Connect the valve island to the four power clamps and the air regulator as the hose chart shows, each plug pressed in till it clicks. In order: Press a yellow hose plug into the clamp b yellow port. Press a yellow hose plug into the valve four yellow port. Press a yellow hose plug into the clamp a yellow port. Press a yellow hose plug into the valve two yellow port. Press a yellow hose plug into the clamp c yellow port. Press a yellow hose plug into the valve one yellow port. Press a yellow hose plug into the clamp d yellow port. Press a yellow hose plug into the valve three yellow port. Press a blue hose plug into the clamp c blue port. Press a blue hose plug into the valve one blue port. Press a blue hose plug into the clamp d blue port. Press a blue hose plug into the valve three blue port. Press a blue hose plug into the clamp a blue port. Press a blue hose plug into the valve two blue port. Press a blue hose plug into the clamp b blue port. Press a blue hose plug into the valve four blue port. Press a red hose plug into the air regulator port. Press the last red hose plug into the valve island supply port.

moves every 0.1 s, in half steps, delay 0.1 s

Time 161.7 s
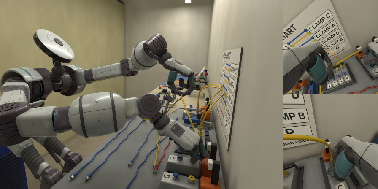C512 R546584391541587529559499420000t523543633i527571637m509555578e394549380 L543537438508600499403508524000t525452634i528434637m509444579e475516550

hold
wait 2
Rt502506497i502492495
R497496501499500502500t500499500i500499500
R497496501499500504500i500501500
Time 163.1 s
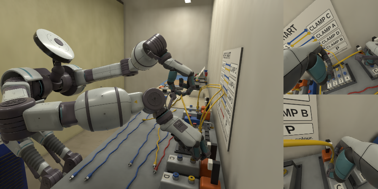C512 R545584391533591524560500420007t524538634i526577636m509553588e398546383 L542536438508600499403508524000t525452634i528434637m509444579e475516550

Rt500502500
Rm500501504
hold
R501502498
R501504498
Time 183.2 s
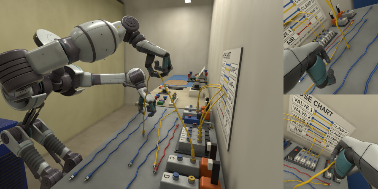C512 R517519439513599495591486461000t523550634i528565636m509556579e398509389 L506584501499600499426500567014t524465633i526418635m509445593e471547633

L497516465487484508500
L499518460484480509500e508518475
L499520453482478511500e509520473
L494522447481476513500
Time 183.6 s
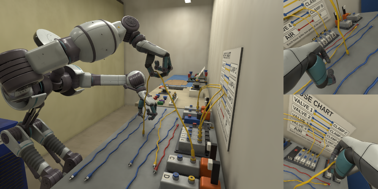C512 R517519439513599495591486461000t523550634i528565636m509556579e398508389 L506587491493599486417502556014t524465633i526418635m509445593e473551628

L494524447481476513500
L496522448479476512500
L496522450479476512500
L494522449482478511500e507532466
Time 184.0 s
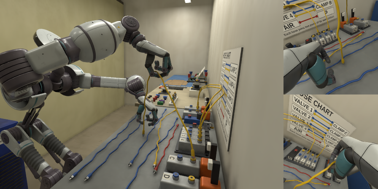C512 R517519439513599495591486461000t523550634i528565636m509556579e398509389 L504593478486594468408499538014t524465633i526418635m509445593e475559620

L492522449485482508500e508524463
L487520449490488505500
L487516462
L490510473
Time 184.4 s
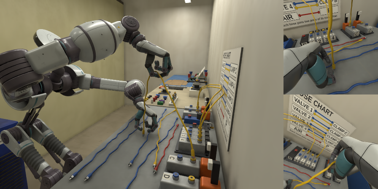C512 R517519439513599495591486461000t523550634i528565636m509556579e398509389 L502597468485591462405498531014t524465633i526418635m509445593e477563612

L496506488
hold
hold
hold
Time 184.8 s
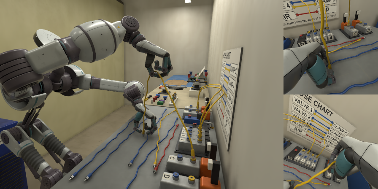C512 R517519439513599495591486461000t523550634i528565636m509556579e398509389 L502597467486591462405498531014t524465633i526418635m509445593e477564611

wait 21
L497498501t500498500i500501500
Lt500495500i500505500
hold
Li501505500
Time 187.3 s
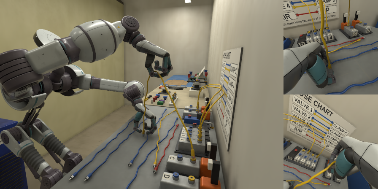C512 R517519439513599495591486461000t523550634i528565636m509556579e398509389 L502597467486591462405498531008t524462633i526422635m509445593e477564611

Li501505500
Lt500499500i501505500
Lt500498500i500505500
Lt500497500i500505500
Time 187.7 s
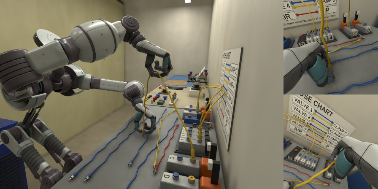C512 R517519439513599495591486461000t523550634i528565636m509556579e398509389 L502597467486591462405498531003t524460634i527428635m509445593e477564611

Lt500496500i500505500
Lt500499499i500501499
Lt501495497i501504497m500501497
Lt501491495i502508495m500501496
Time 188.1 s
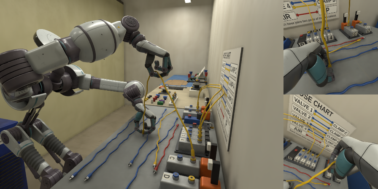C512 R517519439513599495591486461000t523550634i528565636m509556579e398509389 L502597467486591462405498531001t524459634i527429636m509445593e477564611

Lt501490495i502509495
Lt501489495i502510495m500500496
Lm500500496
Lm500500496
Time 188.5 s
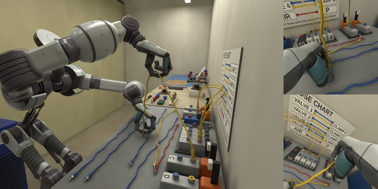C512 R517519439513599495591486461000t523550634i528565636m509556579e398509389 L502597467486591462405498531000t524458633i528430635m509446587e477564611

Lm500500496
hold
Lm500500496
hold
